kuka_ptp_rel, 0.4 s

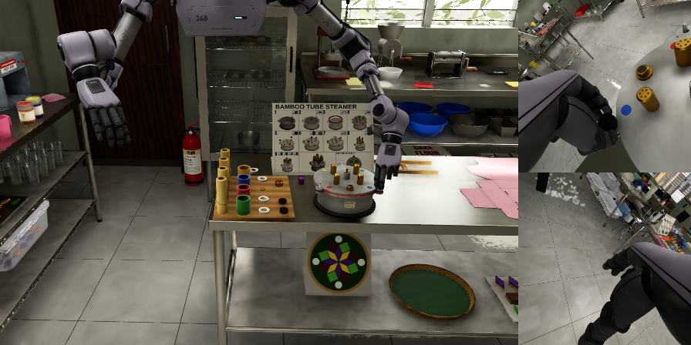R joints 11 30 122 48 -92 -12, 481 -310 413, 0 0 -100, 82 57 0, 96, tips 15 -12 123, 26 105 124, 5 106 125, -16 106 122, -40 102 103. L joints -29 50 88 85 -33 -57, 279 506 120, -1 2 -100, -87 50 1, 22, tips 15 -29 124, 22 -66 125, 5 -66 124, -12 -43 56, -28 -40 51. Torso joints 706. Base. Camera 1582 -103 806, -90 13 -43, 14 99 0

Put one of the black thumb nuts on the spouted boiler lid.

L: PTP_REL {A1 19.01, A2 -4.68, A3 -16.59, A4 -2.26, A5 -38.11, A6 -42.55}
L: GRIP(7.0)
